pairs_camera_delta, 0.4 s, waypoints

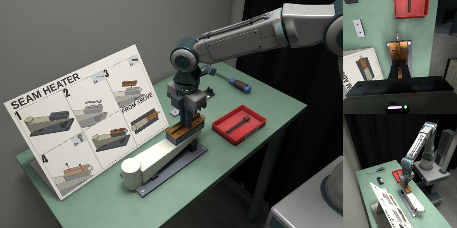R 43 21 901, 2 75 66, 67 48 -57, 9. Camera 730, -1 -76 -66

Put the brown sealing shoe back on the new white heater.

position x=+0 y=+0 z=+1 rotation rx=-0.1 ry=-0.4 rz=+0.4 grip=-8
